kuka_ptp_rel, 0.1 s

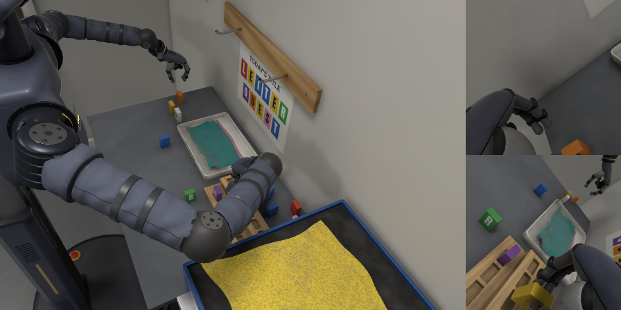R joints 71 47 -92 86 113 -51 -78, 528 -167 140, 14 3 -99, -16 99 0, 13, tips 15 32 124, 24 61 125, 6 61 125, -10 43 56, -22 42 51. L joints 17 71 -33 92 56 -41 24, 522 475 121, 0 0 -100, -100 -5 0, 32, tips 15 -23 124, 24 -71 125, 6 -71 126, -10 -40 66, -21 -39 59. Torso joints 744. Base. Camera 179 -794 1011, 30 63 -72, 92 -40 4

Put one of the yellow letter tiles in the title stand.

R: PTP_REL {A1 -0.11, A2 -0.91, A3 0.39, A4 -0.92, A5 0.55, A6 -2.46, A7 -3.01}
R: GRIP(0.5)
L: GRIP(31.8)
